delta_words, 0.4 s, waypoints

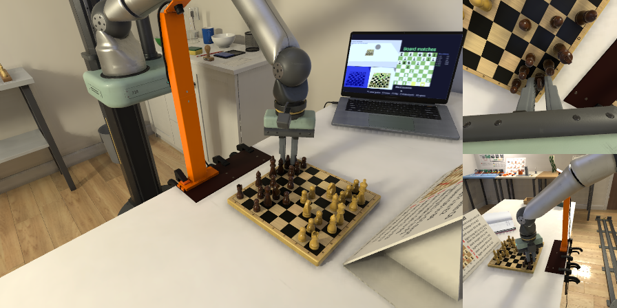R 111 389 586, 0 100 0, -97 0 22, 13. Camera 1169, -4 53 85, 100 7 0

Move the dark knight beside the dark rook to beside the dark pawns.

R right 1 up 26 near 2 ccw 1 close 2
